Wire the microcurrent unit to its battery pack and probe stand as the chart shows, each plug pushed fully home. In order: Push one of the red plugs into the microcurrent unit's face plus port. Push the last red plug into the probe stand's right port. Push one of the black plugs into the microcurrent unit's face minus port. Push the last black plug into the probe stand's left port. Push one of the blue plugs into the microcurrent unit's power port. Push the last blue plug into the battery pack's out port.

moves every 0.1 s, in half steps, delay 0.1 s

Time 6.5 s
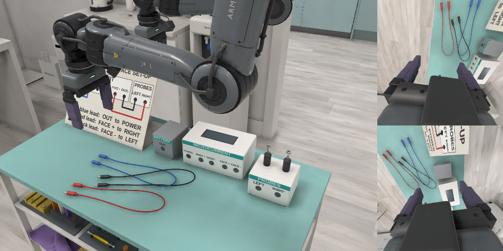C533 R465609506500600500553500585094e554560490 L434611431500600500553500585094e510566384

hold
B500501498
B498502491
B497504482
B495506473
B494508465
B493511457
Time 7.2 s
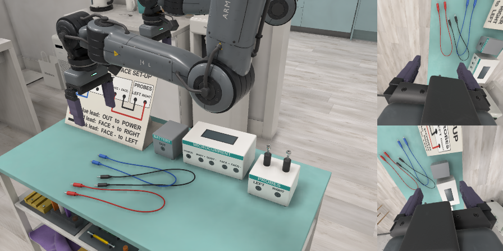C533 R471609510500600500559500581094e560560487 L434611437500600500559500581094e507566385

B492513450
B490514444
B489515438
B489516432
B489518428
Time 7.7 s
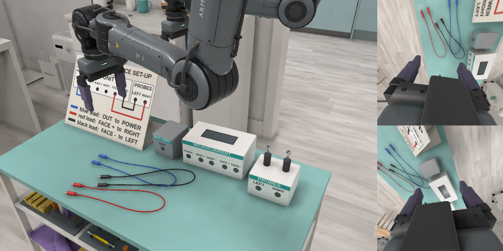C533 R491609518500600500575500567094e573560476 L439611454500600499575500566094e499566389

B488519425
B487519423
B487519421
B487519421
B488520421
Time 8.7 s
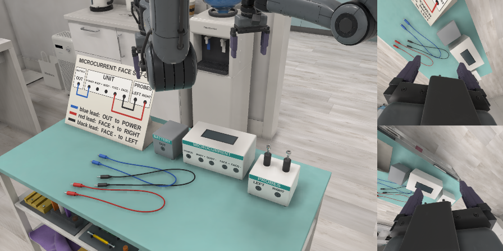C533 R550609518500600500599500514094e595560438 L471611494500600500599500513094e484566406

B491514445
B492512451
B493510458
B494508467
B496506475
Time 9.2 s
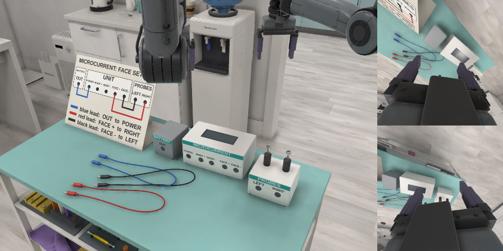C533 R568609511500600500600500494094e596560424 L486611503500600500600500494094e482566413

B497504483
B499501492
hold
hold
hold
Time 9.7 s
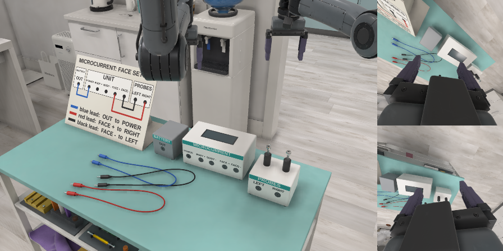C533 R572609509500600500599500490094e596560422 L490611504500600500599500490094e482566414

hold
hold
R500502500 L500502500
R500508500e500508500 L500508500e500508500
R500520500e500522500 L500520500e500522500
R500532500e500534500 L500532500e500534500
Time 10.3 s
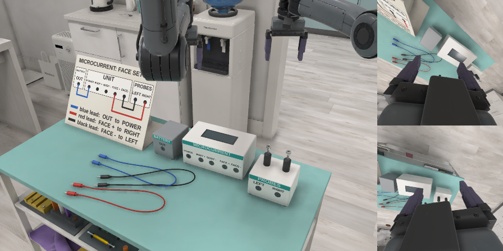C533 R572610509500600500600500490094e596562422 L490612504500600500599500490094e482568414

R500542500e500540500 L500542500e500540500
R500550500e499542498 L500550500e500542500
R500550500e499542498 L500550500e499542498
R499544498e500540500 L500542500e500540500
R500540500e500540500 L500538500e500540500
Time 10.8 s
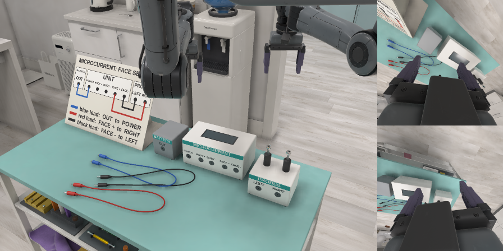C533 R572623509500600500599500490094e596574422 L490625504500600500599500490094e482580414

R500538500e500540500 L500538500e500540500
R500540500e500540500 L500540500e500540500
R500540500e500540500 L500540500e500540500
R500538500e500540500 L500540500e500540500
R500540500e500540500 L500540500e500540500
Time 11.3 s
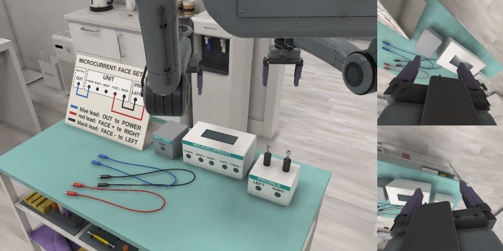C533 R572634509500600500600500490094e596585422 L490636504500600500599500490094e482591414

R500540500e500540500 L500540500e500540500
R500538500e500540500 L500538500e500540500
R500538500e500540500 L500538500e500540500
R500536500e500540500 L500536500e500540500
R500528500e501540502 L500528500e500540500
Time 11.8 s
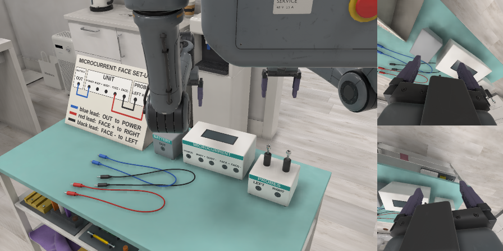C533 R572645509500600500599500490094e596596422 L490648504500600500599500490094e482602414

R500518500e501528502 L500516500e500528500
R500506500
hold
hold
hold
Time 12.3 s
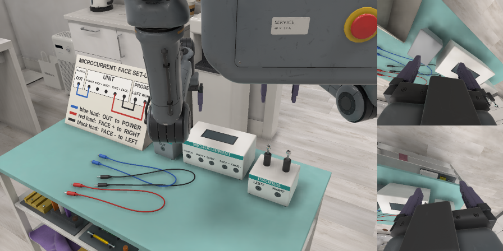C533 R572648509500600500599500490094e596600422 L490650504500600500599500490094e482606414

hold
L481506490500492500460
L461512480501482502460
L442516470503476501460
L433518467503470501500
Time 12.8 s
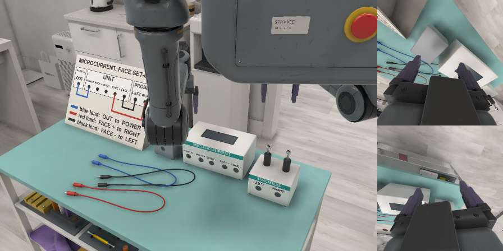C533 R571648509500600500600500490094e596600422 L482652500499600501600501501092e481606410

L427522462501468502460
L423522464503466501460
L425520461503466501463
L425520461501466502500
L425520461501466502500
